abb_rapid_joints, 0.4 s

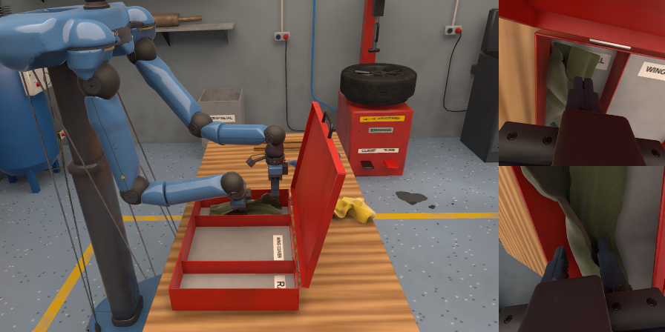R joints 0 0 99 42 -92 7, 457 -65 62, 9 67 -74, 0 -74 -67, 40. L joints -30 39 61 1 -99 30, 579 -76 108, 0 -2 -100, 0 -100 2, 1. Torso joints 762. Base. Camera 547 -1281 834, -4 89 -45, 100 3 -4
T_ROB_R: MoveAbsJ [-0.3,0.2,99.0,42.0,-91.7,6.5], vmax, fine, tool0;
T_ROB_R: g_MoveTo 40.3;
T_ROB_L: MoveAbsJ [-29.8,38.9,60.5,1.2,-98.8,29.8], vmax, fine, tool0;
T_ROB_L: g_MoveTo 1.2;
Set_torso [761.6];
Set_base [0.0,0.0,0.0];

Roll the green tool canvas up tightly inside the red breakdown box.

T_ROB_L: MoveAbsJ [-30.8,40.4,58.1,0.5,-98.1,30.7], vmax, fine, tool0;
T_ROB_L: g_MoveTo 0.0;
